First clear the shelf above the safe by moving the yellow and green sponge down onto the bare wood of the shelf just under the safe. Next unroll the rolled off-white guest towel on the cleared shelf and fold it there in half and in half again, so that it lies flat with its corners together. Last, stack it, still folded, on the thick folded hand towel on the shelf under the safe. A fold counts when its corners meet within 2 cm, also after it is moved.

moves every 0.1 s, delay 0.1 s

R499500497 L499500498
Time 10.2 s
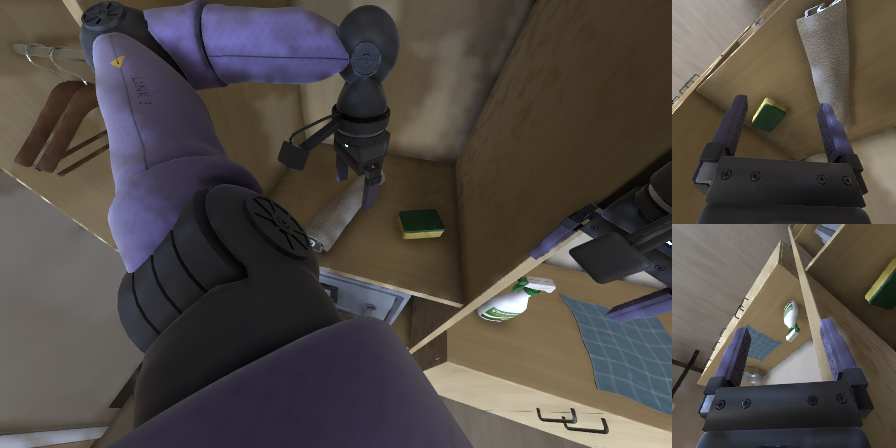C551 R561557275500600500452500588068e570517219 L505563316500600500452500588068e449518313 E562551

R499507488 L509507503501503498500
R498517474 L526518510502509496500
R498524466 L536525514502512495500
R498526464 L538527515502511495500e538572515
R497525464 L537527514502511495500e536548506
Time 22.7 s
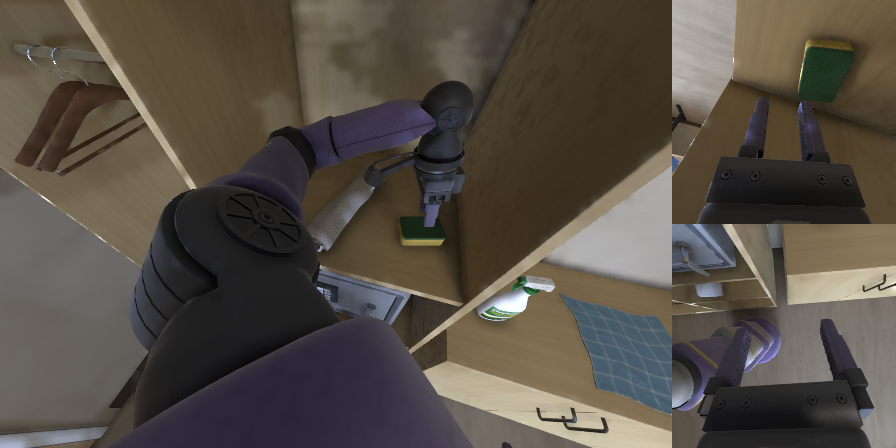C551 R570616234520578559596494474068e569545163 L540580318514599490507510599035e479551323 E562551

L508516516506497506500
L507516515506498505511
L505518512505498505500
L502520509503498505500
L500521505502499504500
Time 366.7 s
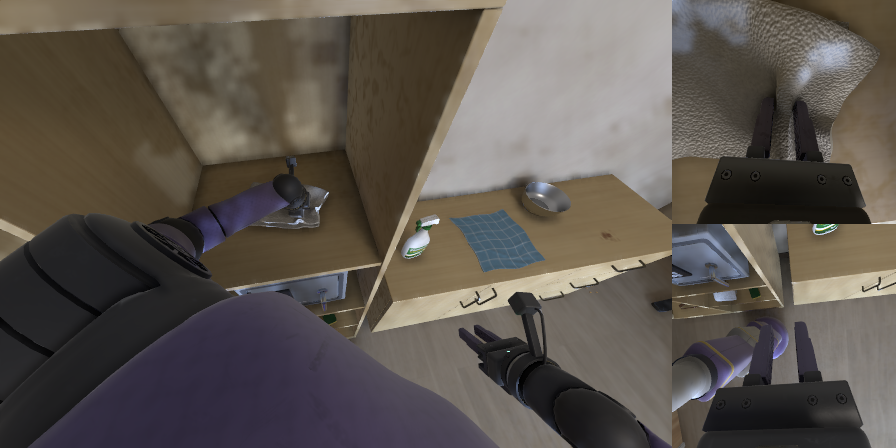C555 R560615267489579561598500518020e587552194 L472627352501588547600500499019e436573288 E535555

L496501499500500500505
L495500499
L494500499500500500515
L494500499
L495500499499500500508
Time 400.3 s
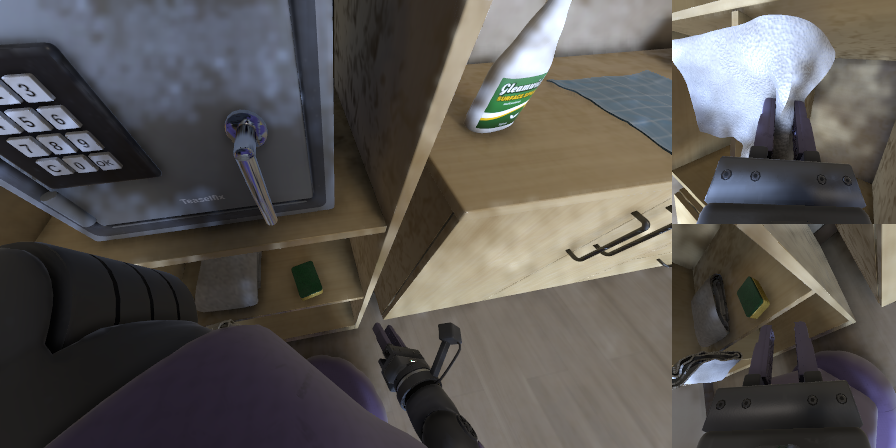C555 R521622270473554580586551494020e562580188 L424621263442551563489418557015e431553205 E535555

L503498529505501501500
L503498534506501501500
L502498534505502501500
L501499532504502501500
L501500529504501501500
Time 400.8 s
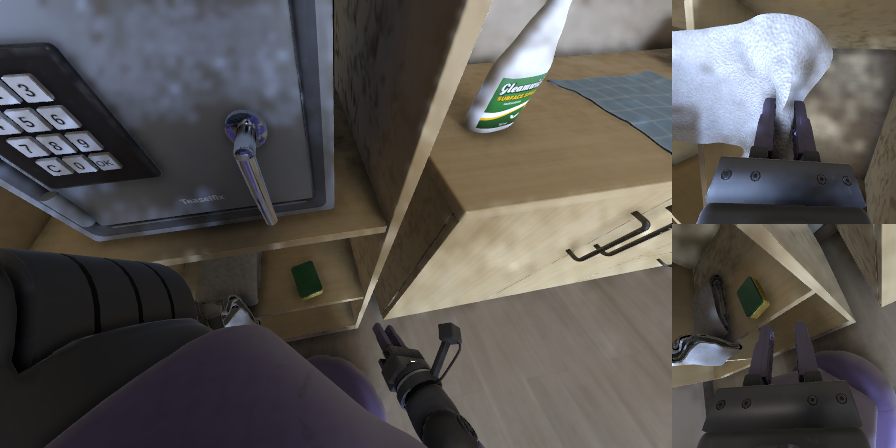C555 R521622270473554580586550495020e562580188 L425621278443546568492414551015e430562210 E535555

L500501528503501500500
L499501527502502500500
L499501526502502500500
L499501524502502500500
L500500514
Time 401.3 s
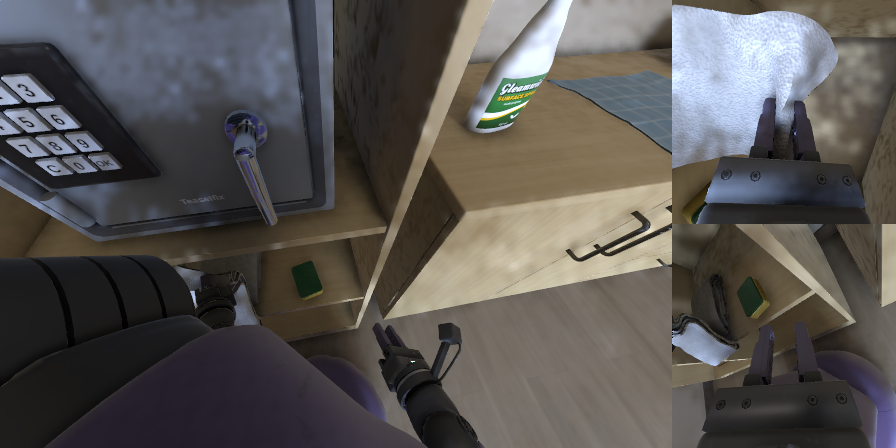C555 R521622270473554580586550495020e562580187 L425622295444542572494412547015e429571219 E535555

L500499504
hold
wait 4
L500500500
hold
hold
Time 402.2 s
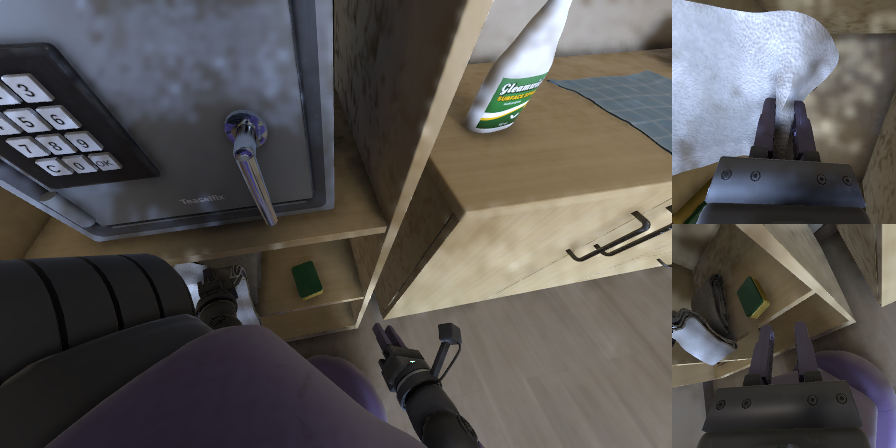C555 R521622270473554580586550495020e562580187 L425622298445542572494412547015e429572221 E535555

L500499500
hold
L497500503501500501500
L492501510502500501500
L489502514
L489502515
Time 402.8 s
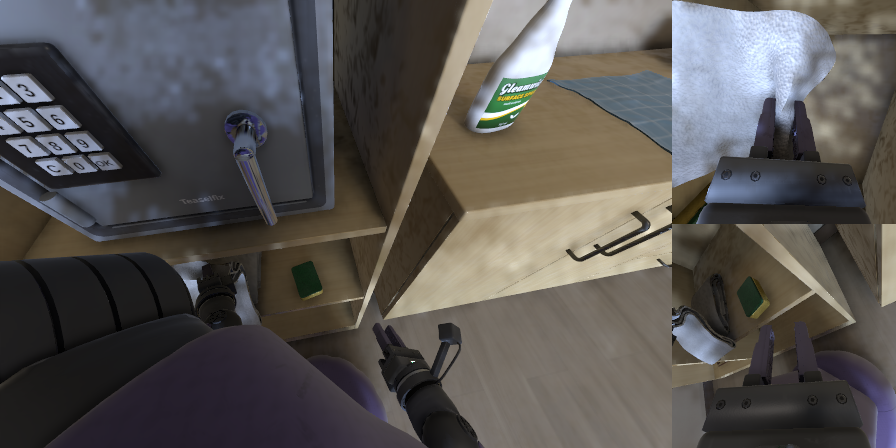C555 R521622270473554580586550495020e562580187 L423623301445540573495411546015e428573223 E535555

L489502516502500500500e493503515
L489502515e494503515
L488502515501500501500
L488502515502500501500
L492501511
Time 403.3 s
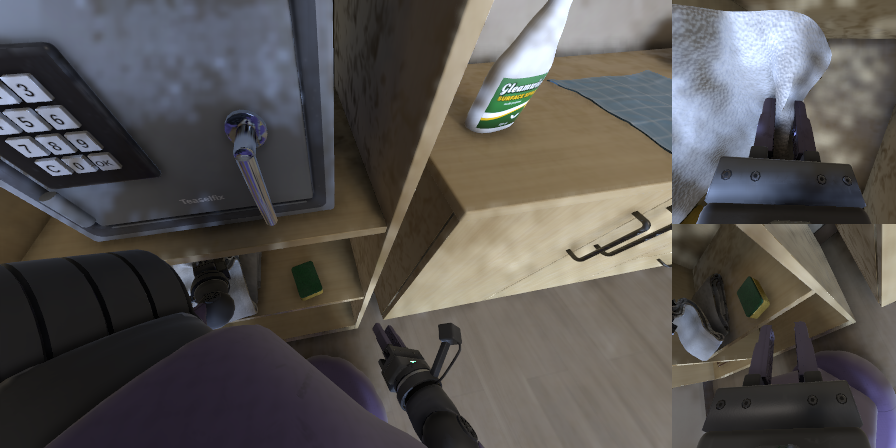C555 R521622270473554580586550495020e562580187 L416624310444539574495410544015e425575231 E535555

L497500504
L499499500
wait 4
R500499499
Re502502500 L500498500e498501500
R500499499e503505500 Le497503499
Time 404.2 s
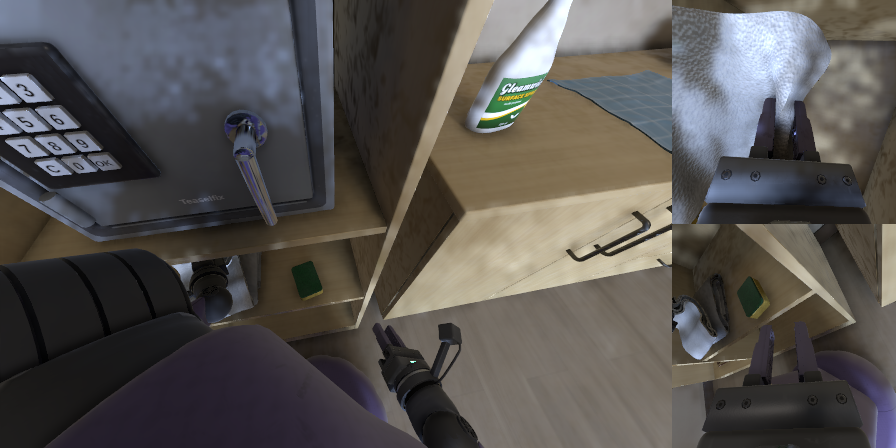C555 R520622270473554580586550495020e562580187 L415624312444538574495410543015e425575233 E535555

Re505508500 Le496505498
R501498500e507511501 Le496507498
Re507513501 Le495508497
R500499499501500500500e507514502 Le495508497
Re507514502 Le495507498
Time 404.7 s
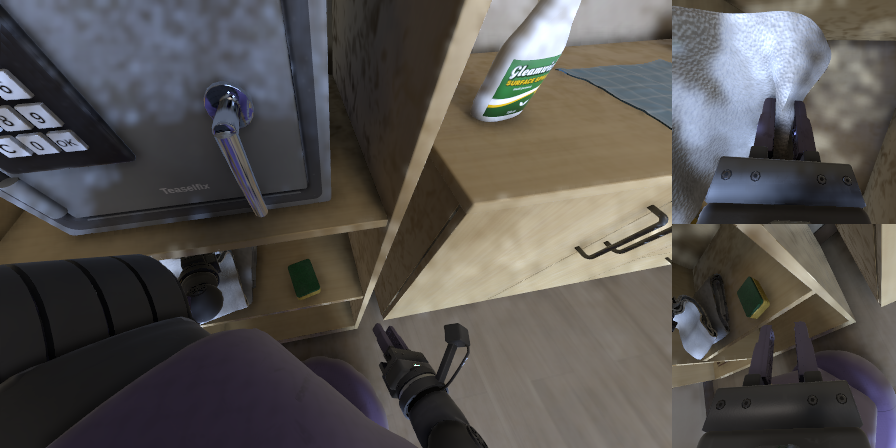C555 R520615268473554580586550494020e564578186 L413618311444538574495410543015e422572230 E535555

Re505514502 Le496507498
R500500500e504512503 L500499499e498506499
Re503508502 L500500499e498505499
Le499503500
hold
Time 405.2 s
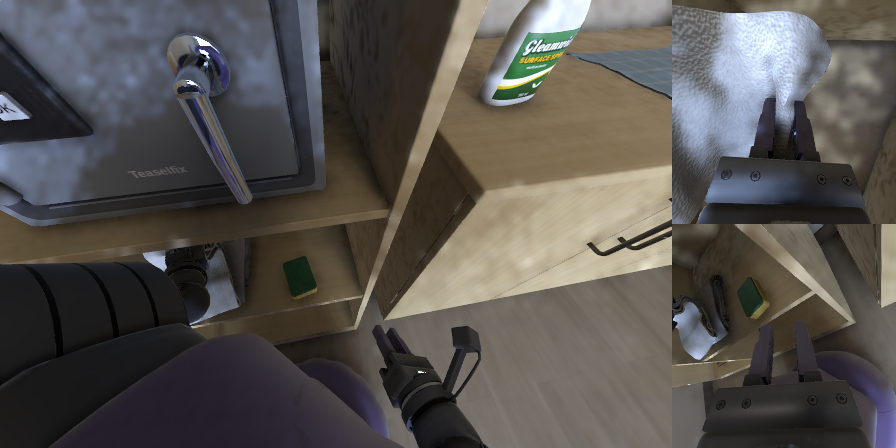C555 R518606266473554580586550495020e565576184 L412609308445538574495410543015e418566227 E535555

hold
hold
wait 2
Le510508493
Le521515486
Le527518484
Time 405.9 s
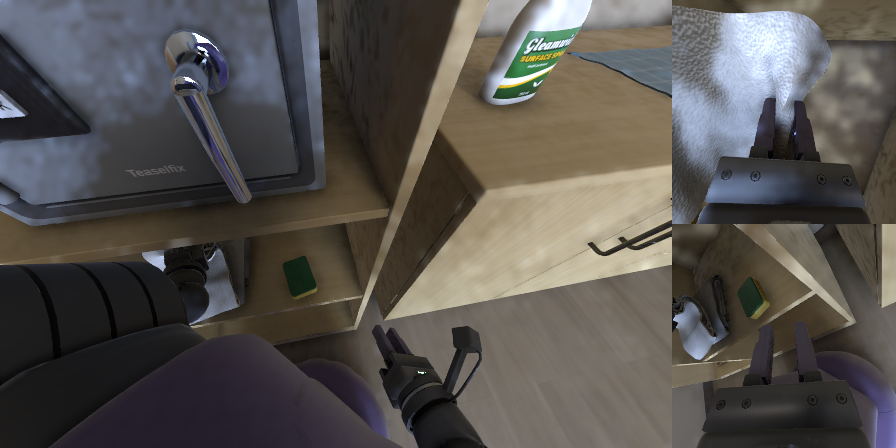C555 R518606266473554580586550495020e565576184 L412609308444538574495410543015e419567226 E535555

Le530519486
Le531518489
Le529515493
Le518509497
hold
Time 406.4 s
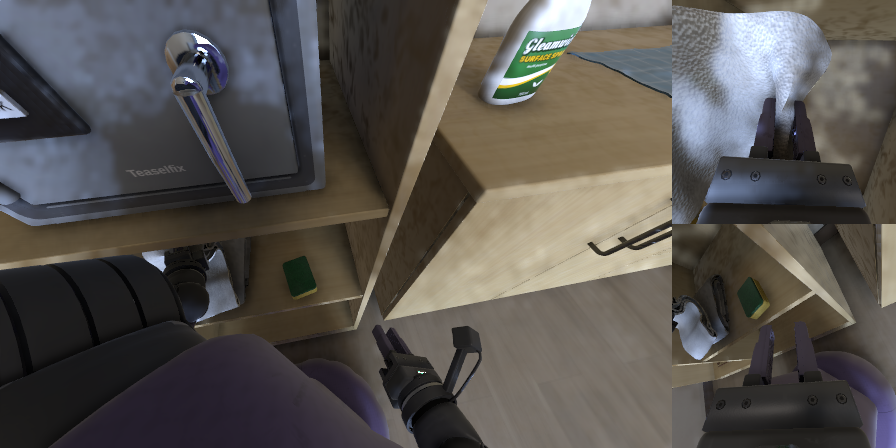C555 R518606266473554580586550495020e565576184 L412609308444538574495410543015e435576219 E535555

hold
hold
L499499501500500500500
L498501506499498500500
L496503512498496500500
L497504515497496499500
